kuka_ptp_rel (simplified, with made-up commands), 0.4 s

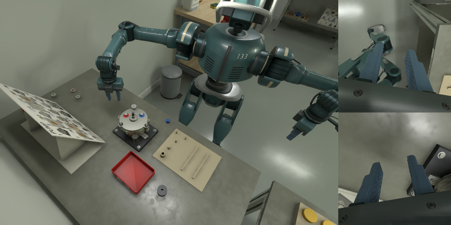R joints 79 82 -79 102 -91 91 -6, 401 -448 110, 0 0 -100, -44 90 0, 37. L joints 119 99 -101 136 -80 106 -76, 262 375 181, -1 0 -100, 91 -41 -1, 32. Torso joints 408. Base. Camera 859 45 777, -59 -23 -77, -44 90 6

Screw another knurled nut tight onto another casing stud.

R: PTP_REL {A1 -0.03, A2 0.06, A3 -0.03, A4 -0.08, A5 0.04, A6 -0.09, A7 -0.14}
L: PTP_REL {A1 0.03, A2 -0.11, A3 0.05, A4 0.10, A5 0.08, A6 0.03, A7 0.21}
SET_base({forward 1.0, left -8.8, turn_left 0.01})
